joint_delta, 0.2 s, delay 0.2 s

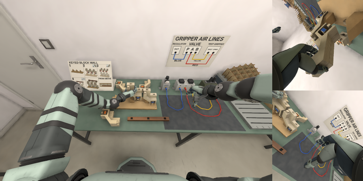R joints 171 13 -16 131 -3 -1 -20, 447 -301 314, 0 0 -100, 100 -1 0, 77, tips 12 -7 104, 18 81 107, 3 85 105, -10 85 102. L joints 101 13 15 91 -56 37 -157, 631 57 189, 99 0 -16, 0 100 0, 53, tips 13 -8 105, 17 -73 105, 4 -74 105, -11 -74 103. Torso joints 795. Base. Camera 134 1 726, 66 2 -75, 2 -100 0

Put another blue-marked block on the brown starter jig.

R501500500501500500500500t500500501i500504499m500499500r500501499 L452489496455482500496485t502457486i500525496m500515498r500506500 B500500500
